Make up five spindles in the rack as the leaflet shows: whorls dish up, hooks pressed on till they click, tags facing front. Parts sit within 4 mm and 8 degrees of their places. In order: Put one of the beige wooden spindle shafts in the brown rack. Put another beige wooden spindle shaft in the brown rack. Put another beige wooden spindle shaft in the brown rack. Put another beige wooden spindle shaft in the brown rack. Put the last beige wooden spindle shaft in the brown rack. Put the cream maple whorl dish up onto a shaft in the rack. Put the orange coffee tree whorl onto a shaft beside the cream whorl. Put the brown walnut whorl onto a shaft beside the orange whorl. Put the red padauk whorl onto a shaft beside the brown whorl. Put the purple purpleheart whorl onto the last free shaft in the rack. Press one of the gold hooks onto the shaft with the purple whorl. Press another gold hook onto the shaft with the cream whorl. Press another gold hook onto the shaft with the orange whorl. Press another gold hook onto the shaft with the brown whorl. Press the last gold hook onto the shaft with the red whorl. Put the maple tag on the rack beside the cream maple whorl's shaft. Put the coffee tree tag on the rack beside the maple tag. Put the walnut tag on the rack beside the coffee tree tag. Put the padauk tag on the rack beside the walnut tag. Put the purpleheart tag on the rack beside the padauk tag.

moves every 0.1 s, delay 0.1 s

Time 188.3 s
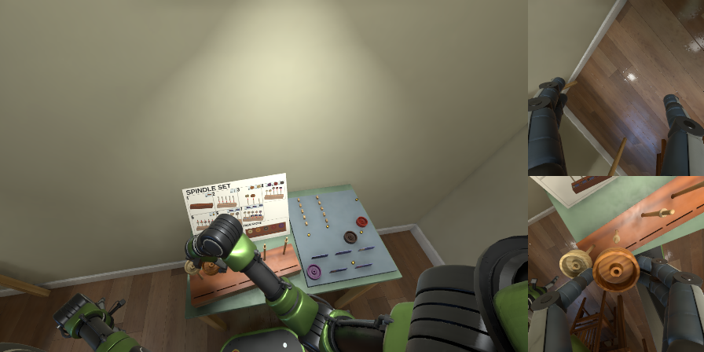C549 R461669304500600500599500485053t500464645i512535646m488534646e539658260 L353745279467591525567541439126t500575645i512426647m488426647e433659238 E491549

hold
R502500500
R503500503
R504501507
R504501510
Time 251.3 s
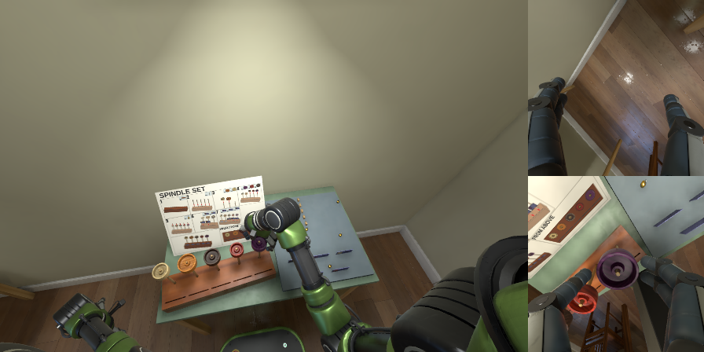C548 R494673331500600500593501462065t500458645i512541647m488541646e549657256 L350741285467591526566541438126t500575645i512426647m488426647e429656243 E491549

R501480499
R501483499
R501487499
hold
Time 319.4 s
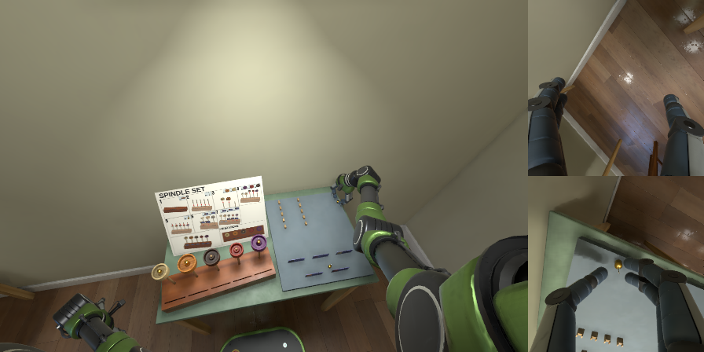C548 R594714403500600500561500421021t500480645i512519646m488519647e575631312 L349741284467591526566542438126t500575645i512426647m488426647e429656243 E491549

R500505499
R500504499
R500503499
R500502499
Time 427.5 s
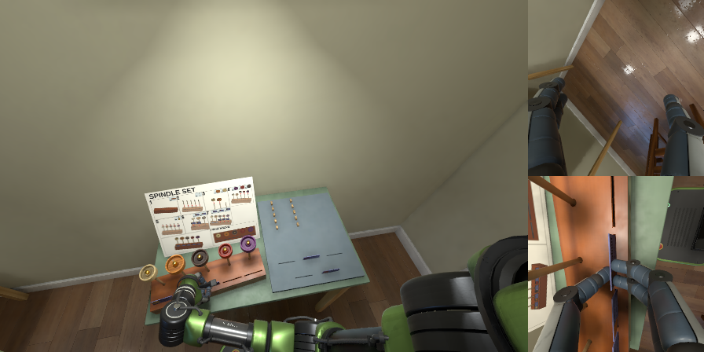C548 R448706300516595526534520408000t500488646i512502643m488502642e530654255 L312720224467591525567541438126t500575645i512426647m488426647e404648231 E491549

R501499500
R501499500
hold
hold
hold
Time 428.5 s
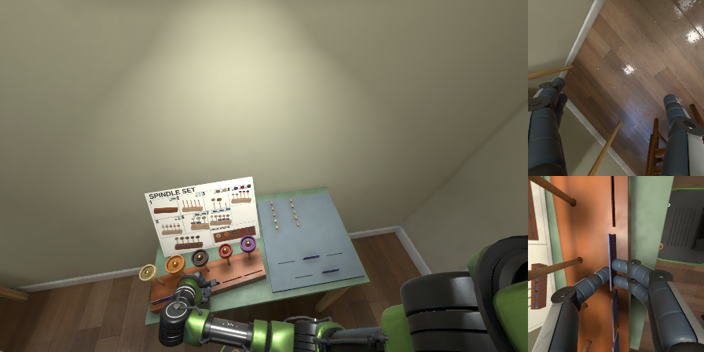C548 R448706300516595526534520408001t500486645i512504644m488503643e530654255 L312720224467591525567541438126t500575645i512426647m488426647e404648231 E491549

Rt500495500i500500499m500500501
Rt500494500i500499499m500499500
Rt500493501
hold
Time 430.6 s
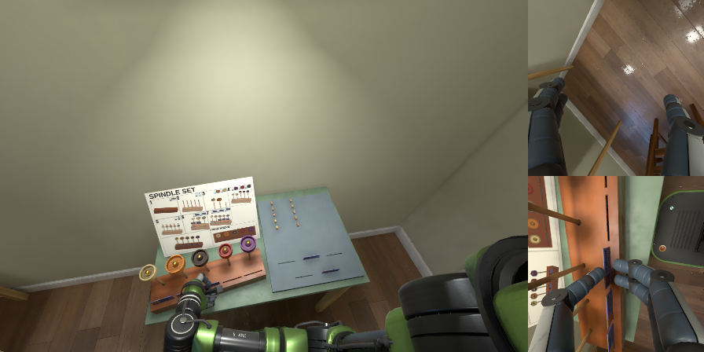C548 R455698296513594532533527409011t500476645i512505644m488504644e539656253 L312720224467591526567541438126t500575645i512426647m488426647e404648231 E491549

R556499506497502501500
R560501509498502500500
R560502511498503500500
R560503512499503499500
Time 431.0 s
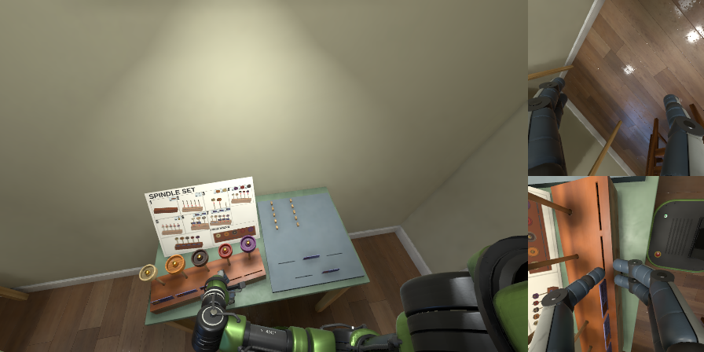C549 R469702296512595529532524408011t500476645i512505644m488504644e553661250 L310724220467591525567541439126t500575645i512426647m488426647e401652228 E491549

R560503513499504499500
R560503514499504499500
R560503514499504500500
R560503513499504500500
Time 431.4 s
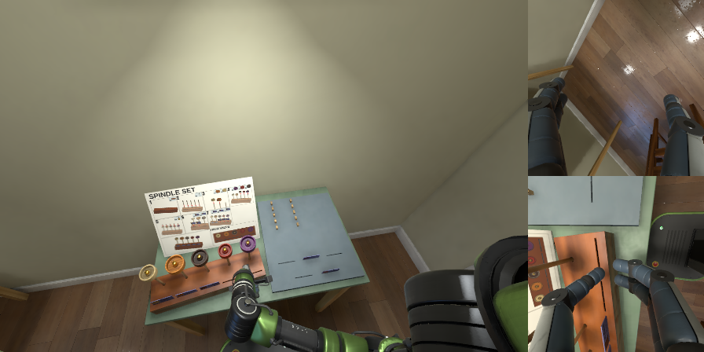C549 R489703301514595527528522407011t500476645i512505644m488504644e569659245 L309724220467591525567541439126t500575645i512426647m488426647e401652228 E491549

R560503512
R560505512500503499500
R559507511500503499500
R558510510500503499500
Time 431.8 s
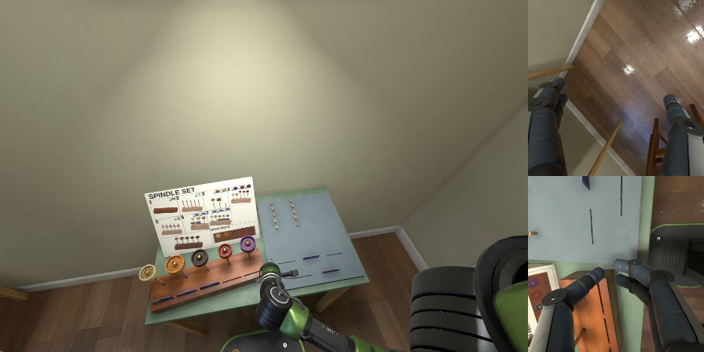C549 R509704305515596525525521405011t500476645i512505644m488504644e581654233 L309724220467591525567541439126t500575645i512426647m488426647e401652228 E491549

R556510509500503500500
R552511508
R546510507500502500500
R536508506
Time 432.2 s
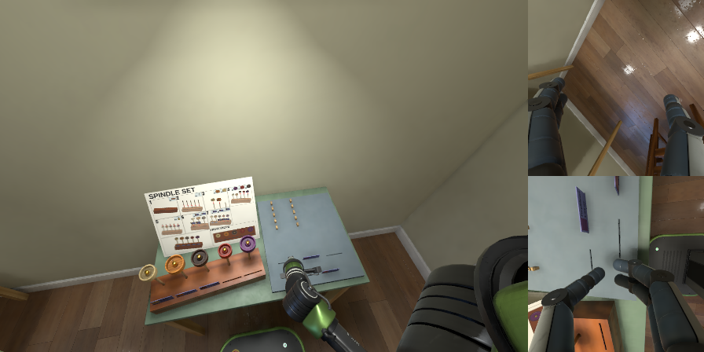C549 R528708309516596524521520404011t500476645i512505644m488504644e582649216 L309724220467591525567542439126t500575645i512426647m488426647e400652228 E491549

R525505505
R514502504501501500500
hold
hold
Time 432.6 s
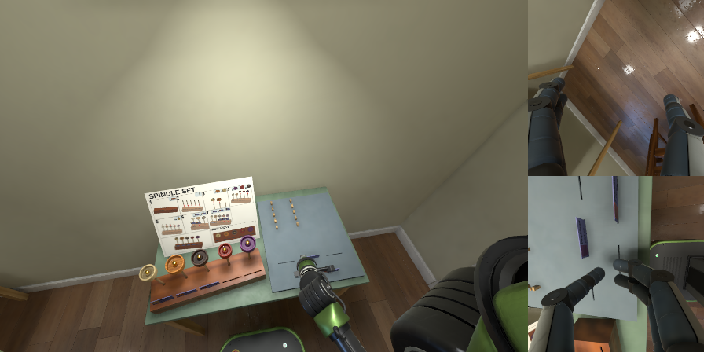C549 R538710311516596524520520404011t500476645i512505644m488504644e575647207 L309724220467591525567542439126t500575645i512426647m488426647e401652228 E491549

hold
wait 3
R501501500
hold
hold
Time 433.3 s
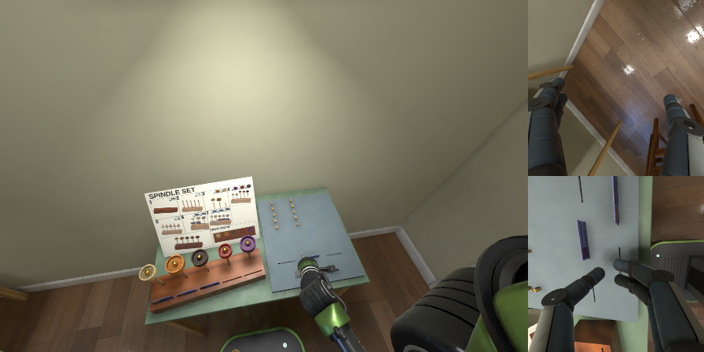C549 R538710311516596524520521404011t500476645i512505644m488504644e575647207 L309724220467591525567541439126t500575645i512426647m488426647e401652228 E491549

hold
B500499500
B500490500
B500475501
R503501501499500500500 B500460501
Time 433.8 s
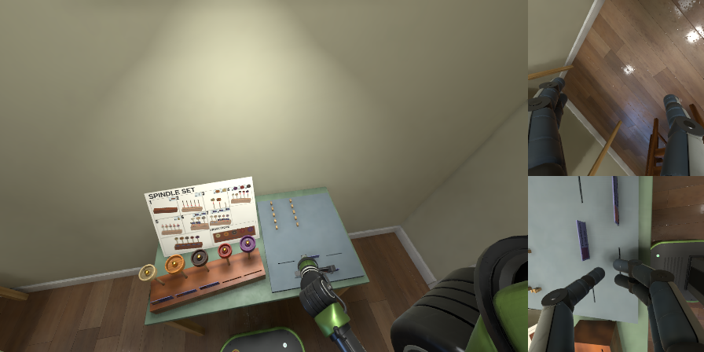C549 R539710311517596524520521404011t500476645i512505644m488504644e576647207 L310725220467591525568541439126t500575645i512426647m488426647e402652228 E491549

B501453501
B501456500
B501468501
hold
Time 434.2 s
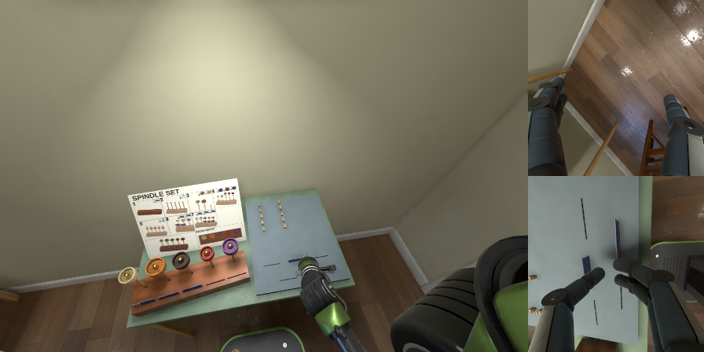C548 R545709308516596523519520404011t500476645i512505644m488504644e578646202 L315722219467591526567542438126t500575645i512426647m488426647e406651226 E491549

hold
hold
hold
hold
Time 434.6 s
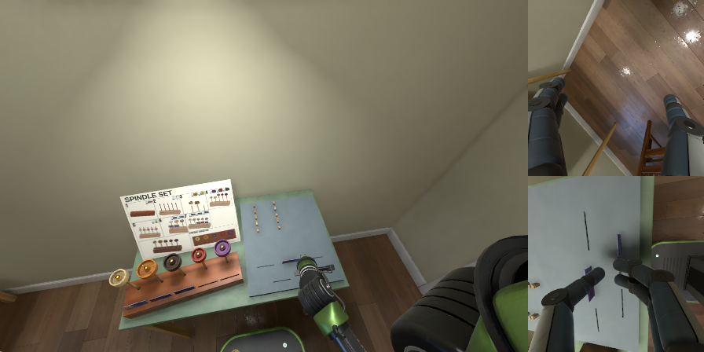C548 R539707314517596523520520404011t500476645i512505644m488504644e576645211 L309722223467591525568541439126t500575645i512426647m488426647e401649231 E491549

hold
hold
hold
hold
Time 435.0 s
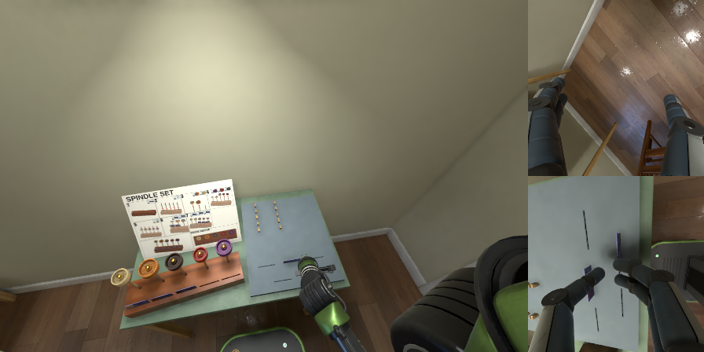C549 R542709313516596523519520404011t500476645i512505644m488504644e577646208 L313722223467591525567542439126t500575645i512426647m488426647e404651230 E491549

hold
hold
hold
hold
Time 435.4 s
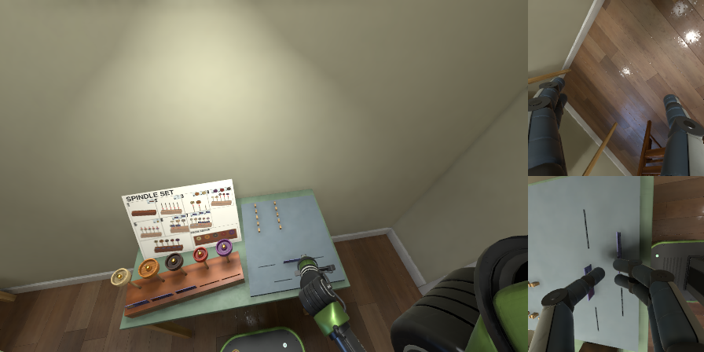C549 R542709313517596523520520404011t500476645i512505644m488504644e578646208 L312723223467591525567541439126t500575645i512426647m488426647e404650230 E491549

R503503499
R503505498
R504510496
R504513496
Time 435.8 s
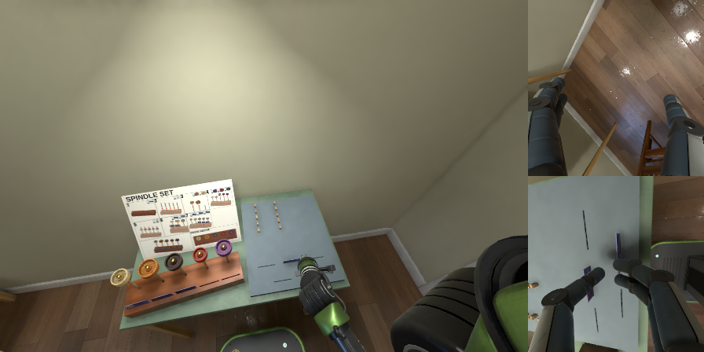C549 R542709312517596523520520404011t500476645i512505644m488504644e577646208 L312723223467591525567542439126t500575645i512426647m488426647e403650230 E491549

R504515496
R503515498
R502514499
R501513500
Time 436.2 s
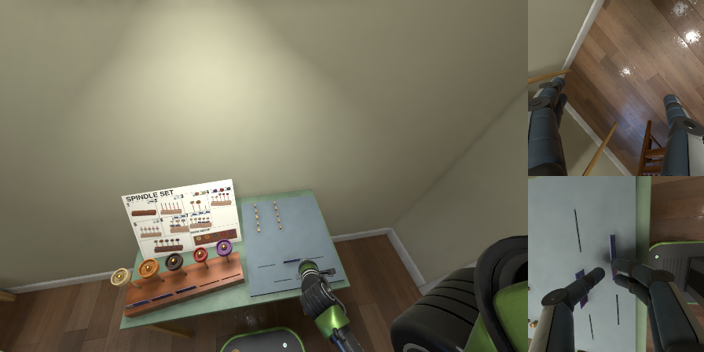C549 R543714311517596523520520404011t500476645i512505644m488504644e577645207 L312723223467591525567541439126t500575645i512426647m488426647e404650230 E491549

R500511501
R499510502
R499508503
R500506502
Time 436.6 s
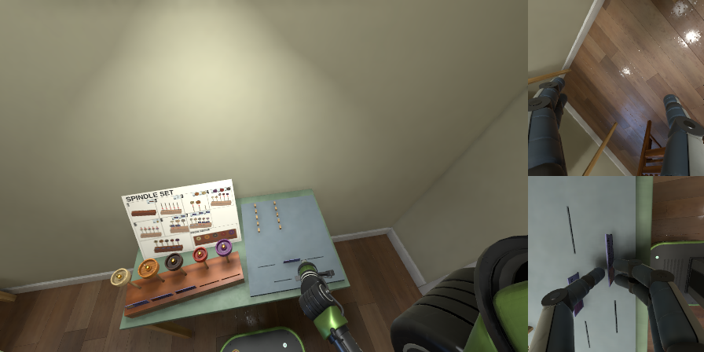C549 R543718311517596523520520404011t500476645i512505644m488504644e577646208 L312723223467591525567541439126t500575645i512426647m488426647e404650230 E491549

hold
hold
hold
Rt500504501i500496498m500497498
Rt500503501
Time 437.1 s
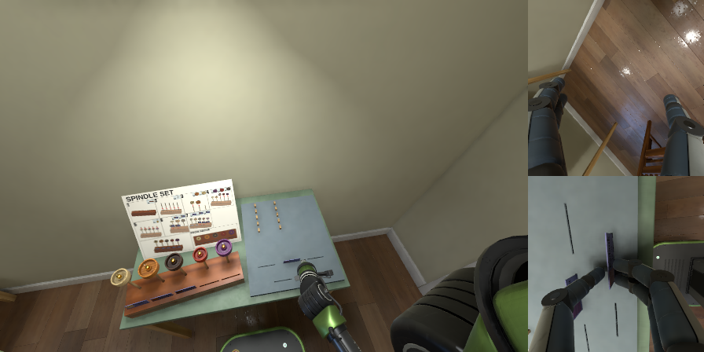C549 R543720312517596523520520404011t500476645i512505644m488504644e576646209 L312723223467591525567541439126t500575645i512426647m488426647e404650230 E491549

Rt500503501i500497498m500497498
Rt500504501
Rt500505500
Rt500506500
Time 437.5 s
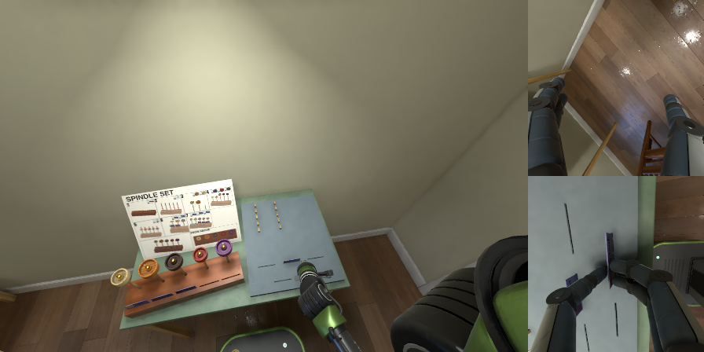C549 R543720312517596523520520404004t500480647i512501642m488501642e576646209 L312723223467591525567541439126t500575645i512426647m488426647e404650230 E491549

Rt500506499
Rt500506499
Rt500507498
Rt500508497i500499499
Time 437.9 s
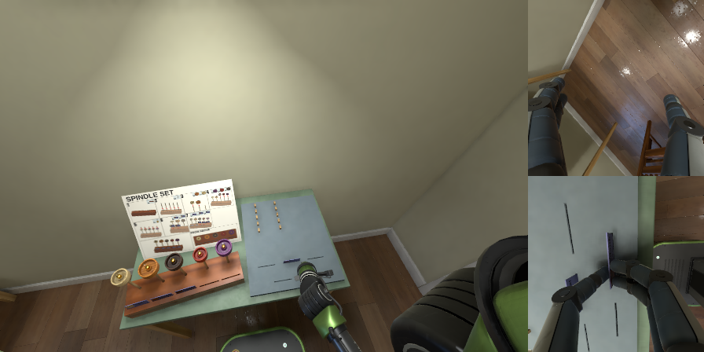C549 R543720312517596523520520404000t500486647i512502642m488501642e576646209 L312723223467591525567541439126t500575645i512426647m488426647e404650230 E491549

Rt500509497i500498499m500498499
Rt500509496i500497498
Rt500509496i500496498m500497498
Ri500495498m500496498
R501499499
R501498500
R501496500
R501495500
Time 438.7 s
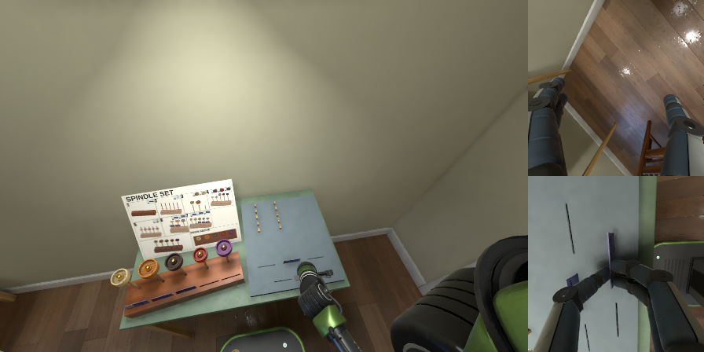C549 R543719312517596523520520404000t500488646i512502642m488502642e576646209 L312723223467591525567541439126t500575645i512426647m488426647e404650230 E491549

R501493500
R501491500
R501488500
R501486499
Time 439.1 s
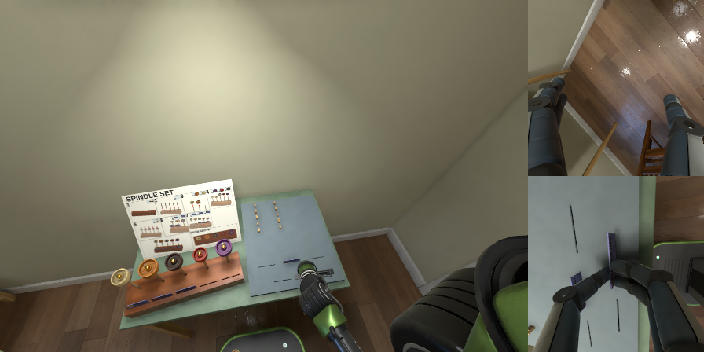C549 R543717312517596523520520404000t500488646i512502642m488502642e576646209 L312723223467591525567541439126t500575645i512426647m488426647e404650230 E491549

R501483499
R498481500
R486480498
R471482496500499500500
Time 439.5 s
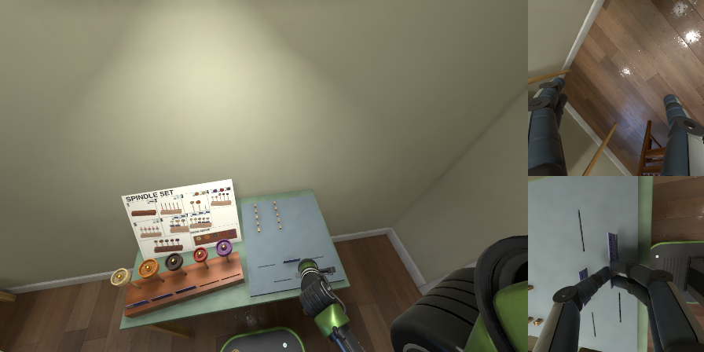C549 R542711312517596523520520404000t500488646i512502642m488502642e577645208 L312723223467591525567541439126t500575645i512426647m488426647e404650230 E491549

R457485495500498499500
R450488495501498499500
R447490495
R446491494500498499500
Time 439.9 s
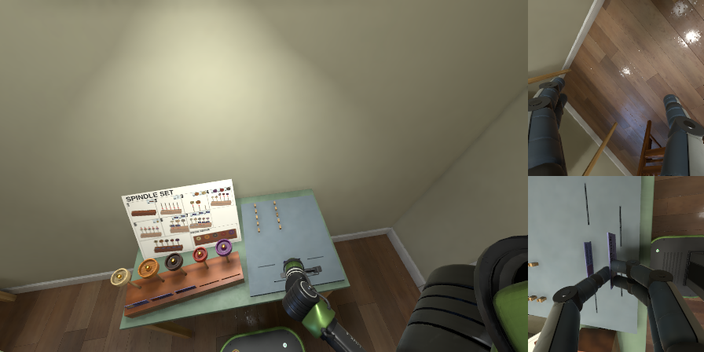C549 R528706311517595524522520405000t500488646i512502642m488502642e585648220 L312723223467591525567541439126t500575645i512426647m488426647e404650230 E491549

R445491494500498500500
R445493493500498500500
R445495493500498500500
R446497494500497500500
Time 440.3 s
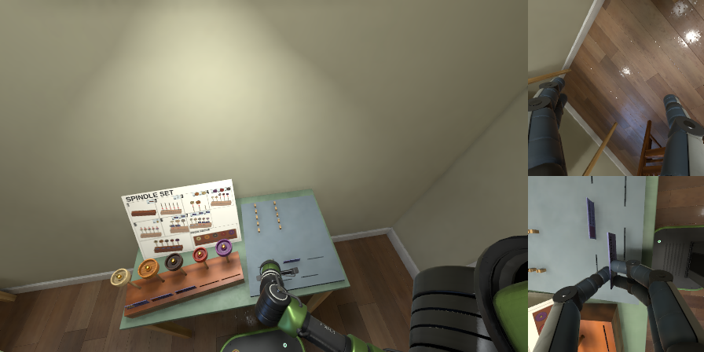C549 R509703308517595525524521405000t500488646i512502642m488502642e581654236 L312723223467591525567541439126t500575645i512426647m488426647e404650230 E491549

R446498494499497500500
R446500493499497500500
R445500493
R445501492500497500500
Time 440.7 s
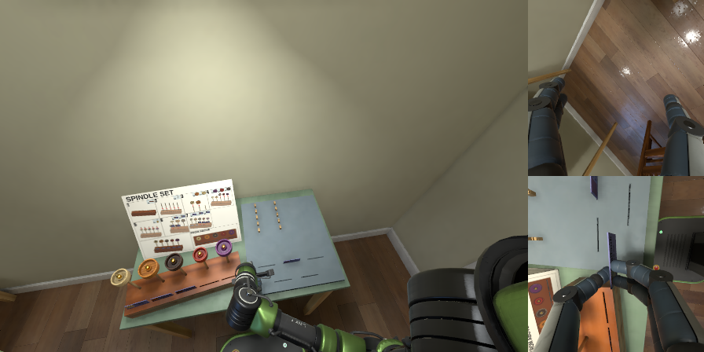C549 R490703306517595526527520406000t500488646i512502642m488502642e569658246 L312723223467591525567541439126t500575645i512426647m488426647e404651230 E491549

R445500492
R446500490500497500500
R446500491499497501500
R448500492499497501500
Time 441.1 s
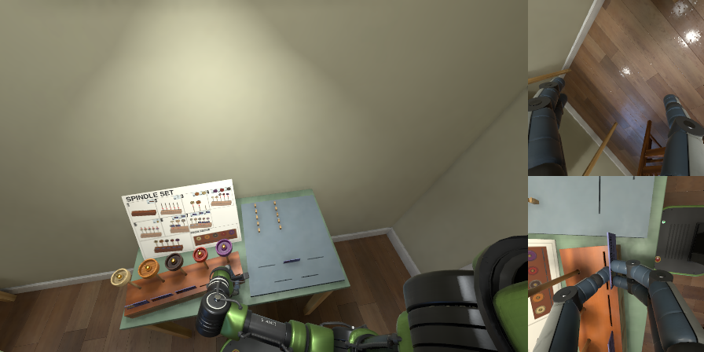C549 R471703303517595526530521407000t500488646i512502642m488502642e553660252 L312723223467591525567541439126t500575645i512426647m488426647e404651230 E491549

R457500494
R467500496500498501500
R472501498
R473502499
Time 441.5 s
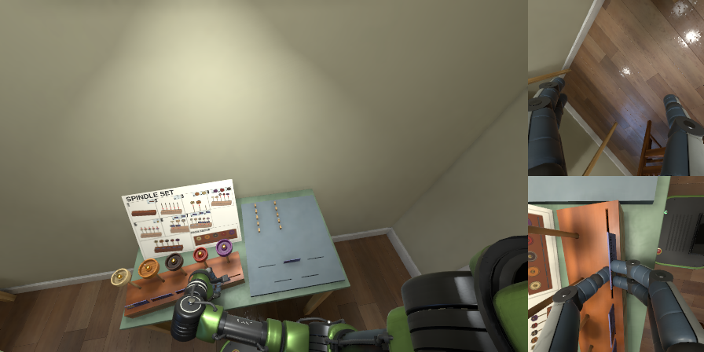C549 R456703302516595526532520408000t500488646i512502642m488502642e539659254 L313723223467591525567541439126t500575645i512426647m488426647e405651230 E491549

R476502500
R481503501500500500500
R487503501
R491502501
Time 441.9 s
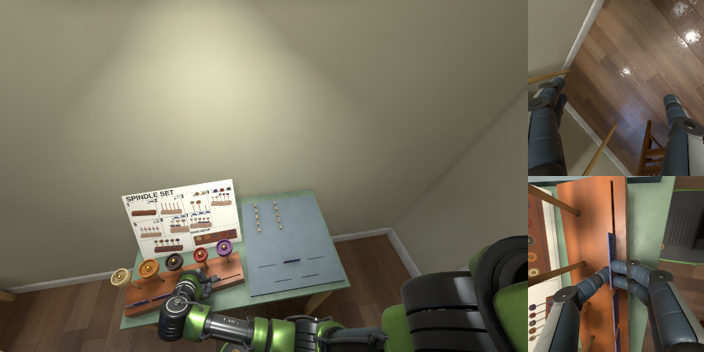C549 R448704302516595526533520408000t500488646i512502642m488502642e531657256 L313723223467591525567541439126t500575645i512426647m488426647e404651230 E491549

R496501500
hold
hold
hold
hold
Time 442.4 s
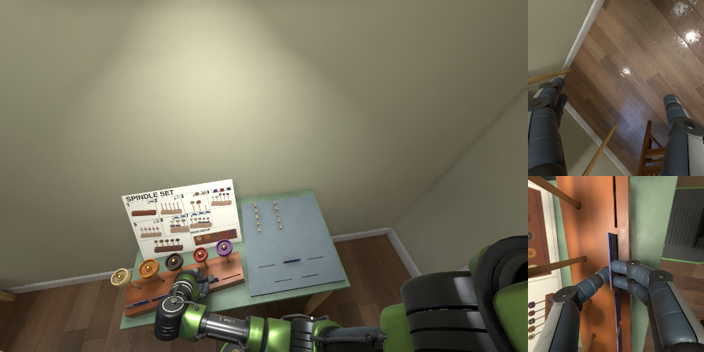C549 R446705302516595526533520408000t500488646i512502642m488502642e529656256 L313723223467591525567541439126t500575645i512426647m488426647e405651230 E491549

hold
R501499499
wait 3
R501500498
R501501498
hold
R501501499
hold
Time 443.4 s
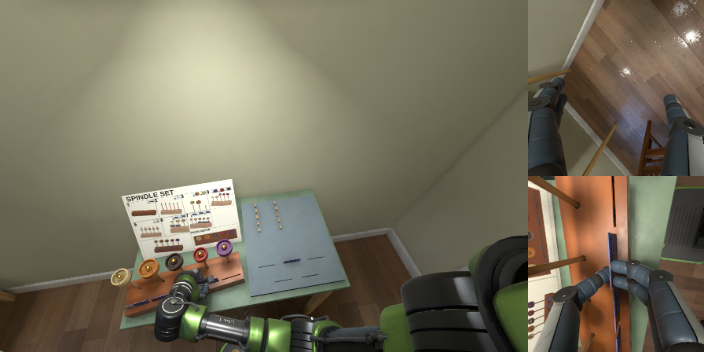C549 R446705302516595526533520408000t500488646i512502642m488502642e529656256 L313723223467591525567541439126t500575645i512426647m488426647e405651230 E491549

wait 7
R501500499
R501501499
hold
R502502500
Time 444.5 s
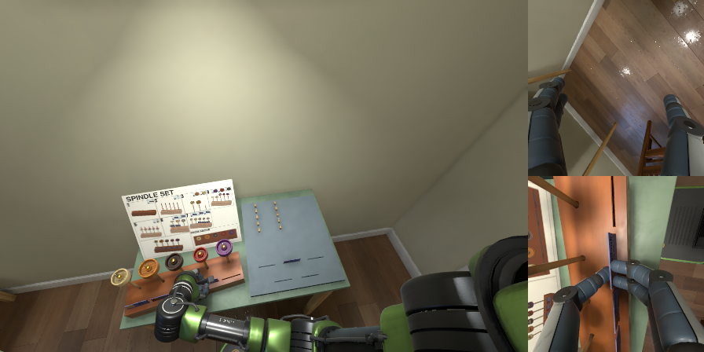C549 R446706301516595526533520408000t500488646i512502642m488502642e529656256 L313723223467591525567541439126t500575645i512426647m488426647e404651230 E491549

R501502500
hold
R501502499
R501502499
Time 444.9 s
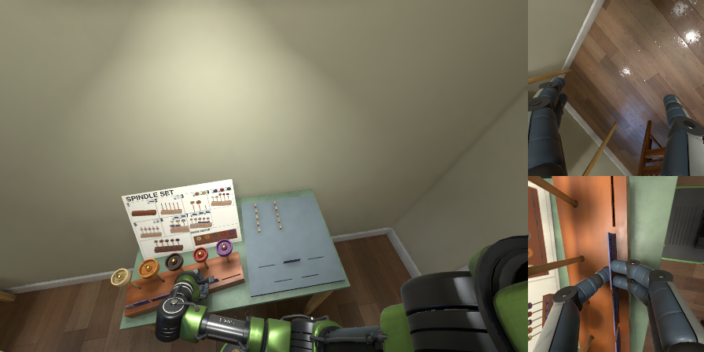C549 R446707302516595526533520408000t500488646i512502642m488502642e529656256 L313723223467591525567541439126t500575645i512426647m488426647e404651230 E491549

R501503499
hold
R501502500
R502502499
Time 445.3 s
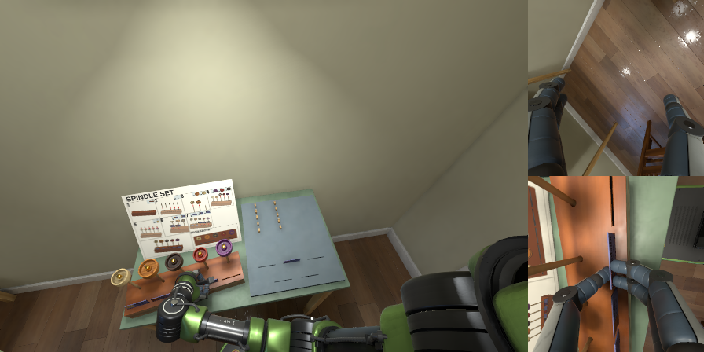C549 R446708301516595526533520408000t500488646i512502642m488502642e529656256 L313723223467591525567541439126t500575645i512426647m488426647e405651230 E491549

R502502499
R502502499
hold
R501502499
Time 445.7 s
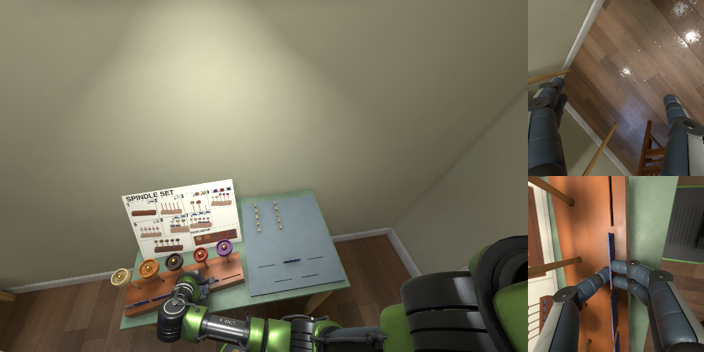C549 R446708301516595526533520408000t500488646i512502642m488502642e529656256 L313723223467591525567541439126t500575645i512426647m488426647e405651230 E491549

hold
R501499499
hold
hold
hold
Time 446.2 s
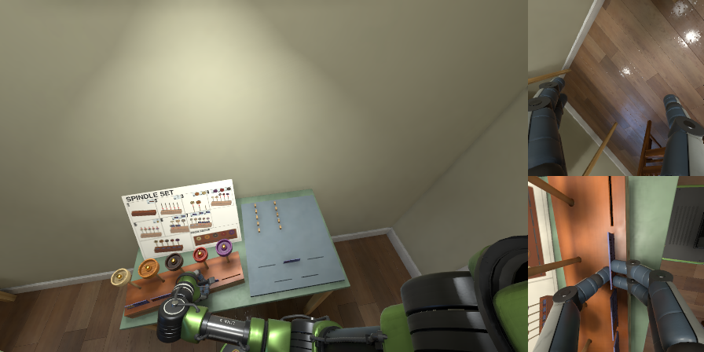C549 R446708301516595526533520408000t500488646i512502642m488501642e529656256 L313723223467591525567541439126t500575645i512426647m488426647e404651230 E491549

hold
hold
Rt500496500i500502502m500502502
Rt500497499i500503502m500503502
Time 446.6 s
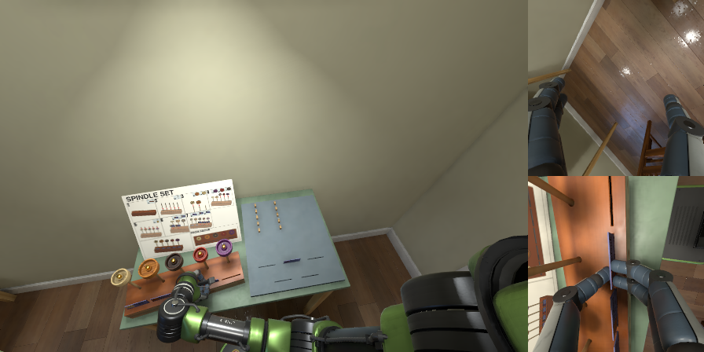C549 R446708301516595526533520408000t500488646i512502642m488501642e529656256 L313723223467591525567541439126t500575645i512426647m488426647e404651230 E491549

Rt500497499i500504502m500504502
Rt500497499i500502501m500502501
Rt500495500i500501500m500500501
Rt500494501i500499500m500499500
